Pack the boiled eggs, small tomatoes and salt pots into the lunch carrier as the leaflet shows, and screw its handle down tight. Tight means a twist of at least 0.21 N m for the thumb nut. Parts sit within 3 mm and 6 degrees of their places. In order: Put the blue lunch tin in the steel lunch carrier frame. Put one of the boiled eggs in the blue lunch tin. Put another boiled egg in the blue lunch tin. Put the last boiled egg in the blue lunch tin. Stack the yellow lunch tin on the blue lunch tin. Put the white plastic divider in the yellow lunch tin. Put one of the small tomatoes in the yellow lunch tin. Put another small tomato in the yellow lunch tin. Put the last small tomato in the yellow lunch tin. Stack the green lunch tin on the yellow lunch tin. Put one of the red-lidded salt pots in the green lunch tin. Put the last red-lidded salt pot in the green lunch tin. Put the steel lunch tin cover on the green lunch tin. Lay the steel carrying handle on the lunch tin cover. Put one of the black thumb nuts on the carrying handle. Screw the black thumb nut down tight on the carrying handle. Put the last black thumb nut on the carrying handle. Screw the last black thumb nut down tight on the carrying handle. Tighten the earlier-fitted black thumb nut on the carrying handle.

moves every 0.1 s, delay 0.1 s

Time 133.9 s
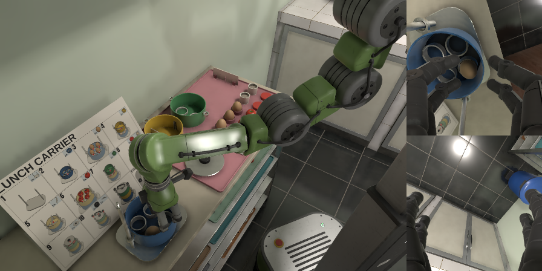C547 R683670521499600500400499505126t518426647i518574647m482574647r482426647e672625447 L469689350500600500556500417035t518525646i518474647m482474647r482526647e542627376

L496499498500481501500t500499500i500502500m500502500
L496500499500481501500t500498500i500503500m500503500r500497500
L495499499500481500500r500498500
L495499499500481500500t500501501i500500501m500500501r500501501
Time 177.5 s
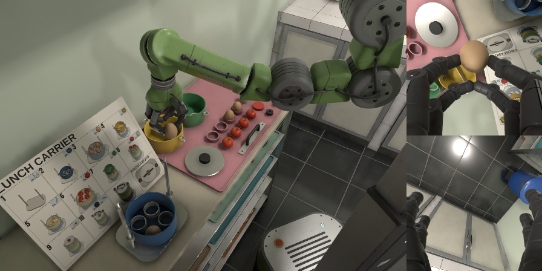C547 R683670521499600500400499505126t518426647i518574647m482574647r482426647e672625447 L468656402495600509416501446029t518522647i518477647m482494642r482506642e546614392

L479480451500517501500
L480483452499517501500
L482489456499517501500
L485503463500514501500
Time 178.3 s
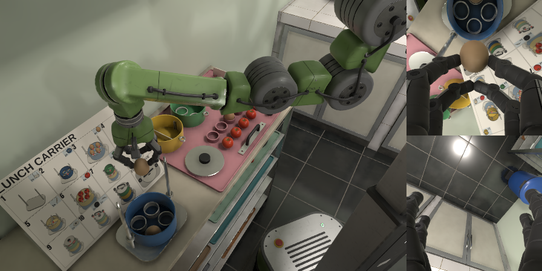C547 R683670521499600500400499505126t518426647i518574647m482574647r482426647e672625447 L455659372498599511402500479029t518522647i518477647m482494642r482506642e531606380

L501556501
L501551502
L500543502
L500532501500500501500
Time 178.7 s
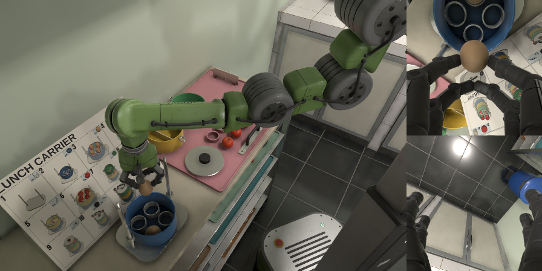C547 R683670521499600500400499505126t518426647i518574647m482574647r482426647e672625447 L455681372498599510402501480029t518522647i518477647m482494642r482506642e532616380

L502524500
L503513500
hold
hold
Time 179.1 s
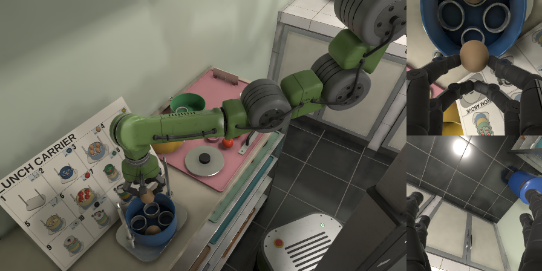C547 R683670521499600500400499505126t518426647i518574647m482574647r482426647e672625447 L455689372498599510402500480029t518522647i518477647m482494642r482506642e532620380

hold
L501499500
L501499500
hold
L502499500
hold
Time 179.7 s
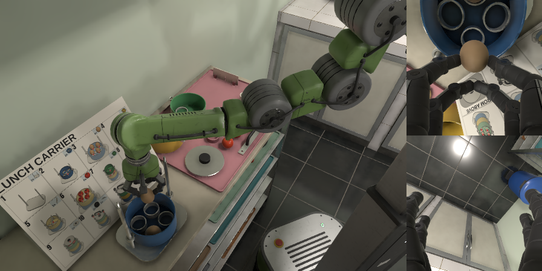C547 R683670521499600500400499505126t518426647i518574647m482574647r482426647e672625447 L455689372498599510402500480029t518522647i518477647m482494642r482506642e532620380

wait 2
Lt500485495i500521493m500503499r500497499
Lt500486495i500519494m500501499r500499499
Lt500487496i500518495m500501500r500499500
Li500517495m500499500r500501500
Lt500488496
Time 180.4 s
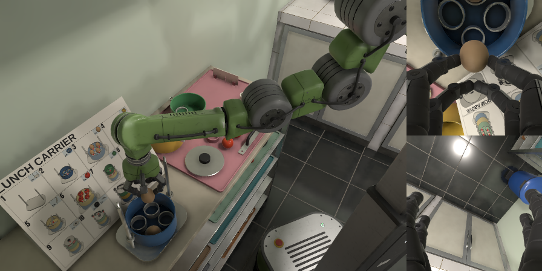C547 R683670521499600500400499505126t518426647i518574647m482574647r482426647e672625447 L455689372498599510402500480030t518522647i518476647m482493642r482507642e532620380

Li500517495m500499500r500501500
L501500500t500489497i500516496m500499501r500501501
L502505500499500499500t500490497i500515496m500498501r500502501
L502511500498500498500i500514496m500497501r500502501
L502517500t500491497r500502501
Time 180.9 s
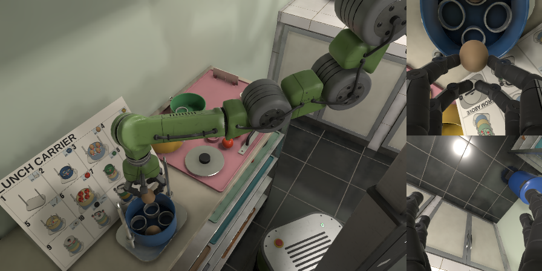C547 R683670521499600500400499505126t518426647i518574647m482574647r482426647e672625447 L455691372499600509402501480030t518522647i518476648m482491643r482509643e532621381

L501519500r500502501
L501521500i500513496
L501519499m500499500
L501515499r500501500
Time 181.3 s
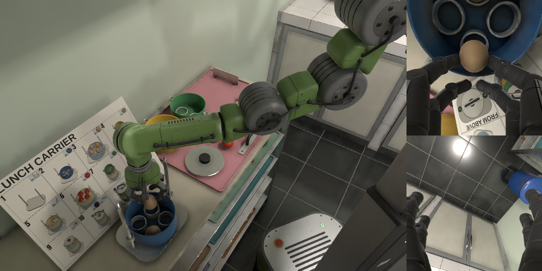C547 R683670521499600500400499505126t518426647i518574647m482574647r482426647e672625447 L455699372500600508402502480030t518522647i518476648m482489643r482511644e530623381

L501510499
hold
hold
L502499500
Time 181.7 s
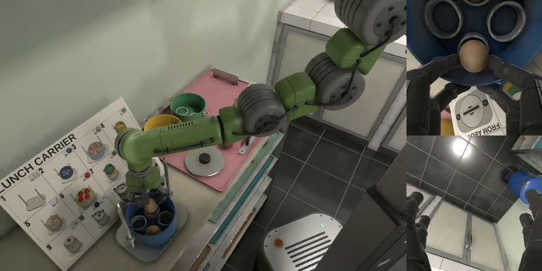C547 R683670521499600500400499505126t518426647i518574647m482574647r482426647e672625447 L455703372500600508402501480030t518522647i518476648m482488643r482511644e529624381

hold
hold
L501501499499500500500t500492497r500501500
L502503499
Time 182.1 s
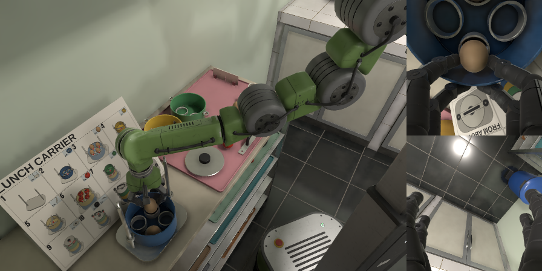C547 R683670521499600500400499505126t518426647i518574647m482574647r482426647e672625447 L455703372500600508402501480030t518522647i518476648m482488643r482511644e530624381

L502504499
L502503499
L501502499
L501501499
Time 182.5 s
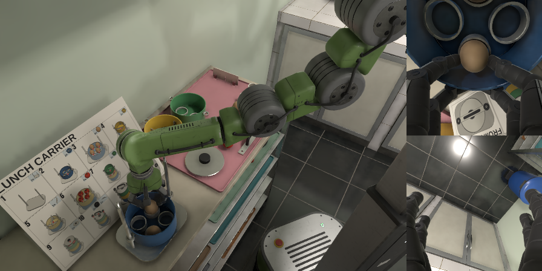C547 R683670521499600500400499505126t518426647i518574647m482574647r482426647e672625447 L456705372500600507402501480030t518522647i518476647m482488643r482512644e530625381

hold
hold
L502499500
hold
hold
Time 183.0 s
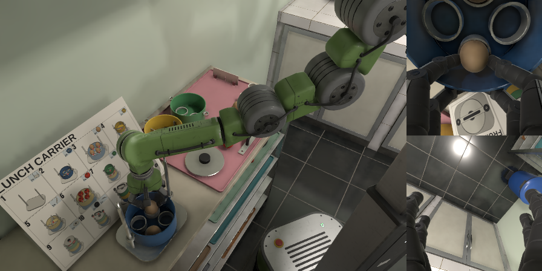C547 R683670521499600500400499505126t518426647i518574647m482574647r482426647e672625447 L456706372500600507402501480030t518522647i518476647m482488643r482512644e530625381

hold
L500498499
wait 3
L500499500
hold
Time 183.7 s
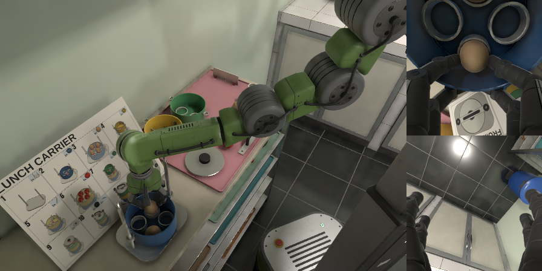C547 R683670521499600500400499505126t518426647i518574647m482574647r482426647e672625447 L456705372500600507402501480030t518522647i518476647m482488643r482512644e529625381

hold
hold
L502499499t500492498i500511497m500498501r500501501
Lt500493498i500510497m500497501r500502501
Lt500494499i500509498m500496502r500503501
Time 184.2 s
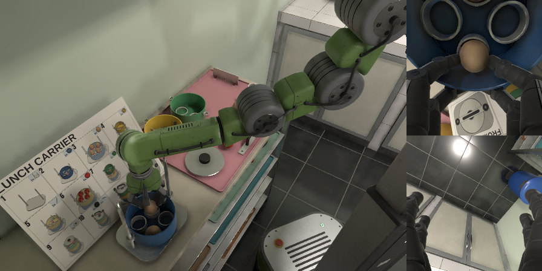C547 R683670521499600500400499505126t518426647i518574647m482574647r482426647e672625447 L455705372500600507402501480030t518522647i518476647m482488644r482512644e529625381

hold
Li500508498r500502501
Lr500502501
Lt500496498i500506498m500499500r500501500
Lt500499500i500502500
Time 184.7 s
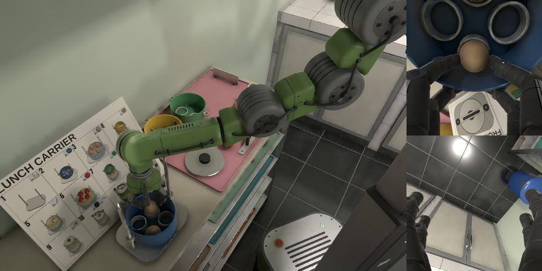C547 R683670521499600500400499505126t518426647i518574647m482574647r482426647e672625447 L455705372500600507402501480031t518523647i518476648m482485645r482516645e529625381

Lt500501500i500499500
Lt500501500i500499500m500499500
Lt500502500i500498500m500498500r500502500
Lt500502500i500498500m500497500r500503500
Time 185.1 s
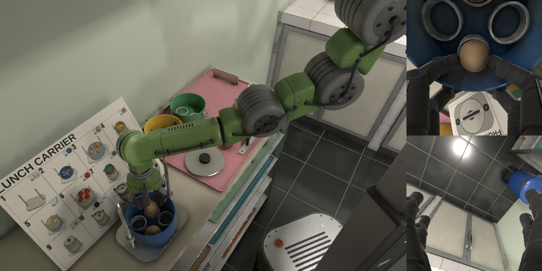C547 R683670521499600500400499505126t518426647i518574647m482574647r482426647e672625447 L455705372500600507402501480034t518524648i518474648m482484645r482516645e529625381

Lt500504499i500496499m500493500r500507500
Lt500502499i500499499m500493501r500507501
Lt500500499i500500499m500494501r500506501
Lm500496501r500504501
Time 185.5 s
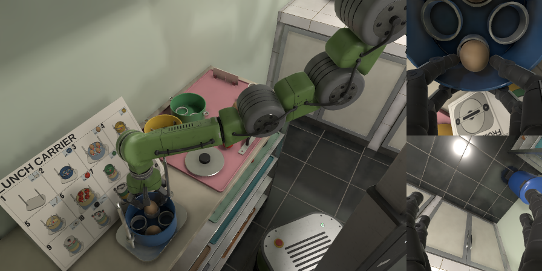C547 R683670521499600500400499505126t518426647i518574647m482574647r482426647e672625447 L455705372500600507402501480039t518527647i518473647m482478646r482521645e529625381

Li500501500r500503501
hold
Li500501500
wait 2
L501493499
L501485499
L501476497
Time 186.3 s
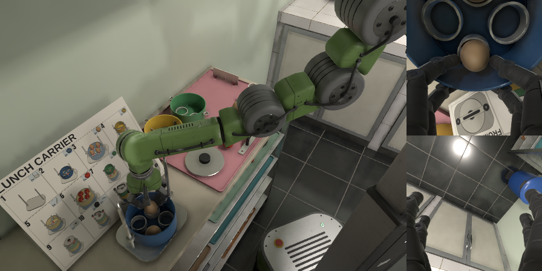C547 R683670521499600500400499505126t518426647i518574647m482574647r482426647e672625447 L456705372500600507402501480037t518526646i518474647m482475647r482526647e530624381

L502472494
L503478484498500500500
L503489474497500500500
L504497468496500499500
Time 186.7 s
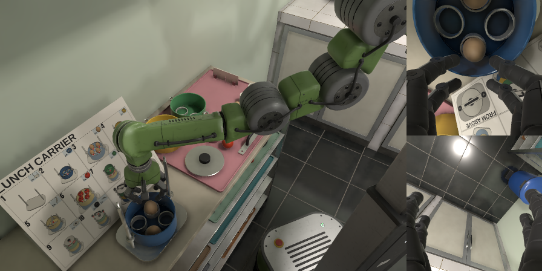C547 R683670521499600500400499505126t518426647i518574647m482574647r482426647e672625447 L456695369499600506402500480036t518526646i518474647m482475646r482526647e531622380

L503499469496500499500m500499500
L503499474497500500500
L503499480497500500500
L503499488
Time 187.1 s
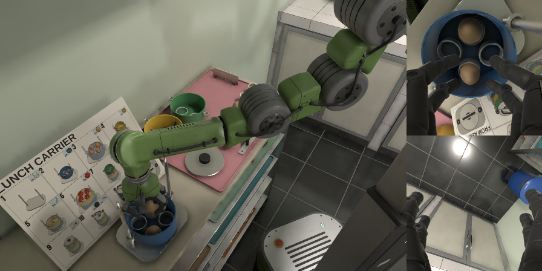C547 R683670521499600500400499505126t518426647i518574647m482574647r482426647e672625447 L457695357500600502402500480036t518526646i518474647m482474647r482526647e530621376

hold
hold
hold
L505501498496496501500t500498499i500503499m500503499r500497499
